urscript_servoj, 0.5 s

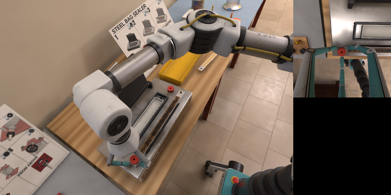R joints 106 -4 -91 68 -79 92 17, 504 206 965, 0 0 -100, -57 -82 0, 42, tips 0 -27 199, 24 14 200, -24 14 199. Torso joints 281. Base. Camera 322 304 1532, 38 -48 -79, -87 -47 -13
servoj([1.8529, -0.0707, -1.5928, 1.1848, -1.3871, 1.6071, 0.2945])
rq_move(194)
set_thumb([0.000, -0.027, 0.199])
set_index([0.024, 0.014, 0.200])
set_middle([-0.024, 0.014, 0.199])
set_torso([0.281])
set_base([0.000, 0.000, 0.0000])

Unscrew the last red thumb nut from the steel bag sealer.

servoj([1.8883, -0.0762, -1.6458, 1.1777, -1.3305, 1.5761, 1.5230])
rq_move(219)
set_thumb([0.000, -0.016, 0.199])
set_index([0.015, 0.009, 0.200])
set_middle([-0.015, 0.009, 0.199])
set_base([0.000, 0.000, 0.0002])
